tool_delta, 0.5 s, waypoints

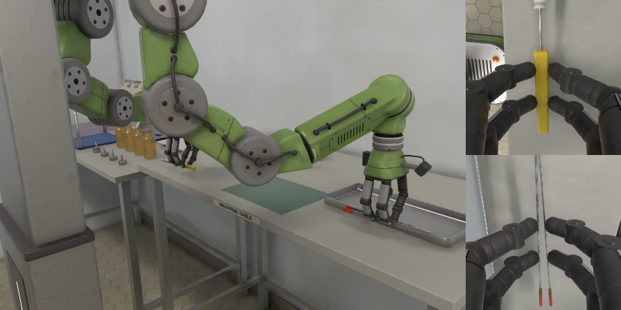R 306 382 834, 0 100 -1, -76 -1 -65, 5, tips 18 -12 146, 18 9 146, -18 11 146, -18 -12 146. L -183 396 1351, 0 100 -1, 74 1 67, 9, tips 18 11 147, 18 -15 146, -18 -13 146, -18 13 146. Base. Camera 1321, -1 27 96, 100 4 0

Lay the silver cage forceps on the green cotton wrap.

R305469496501500502495t500510496i500485493m500483492r500517492 L450550490499500503491t500488495i500518492m500517492r500485493 B500500500
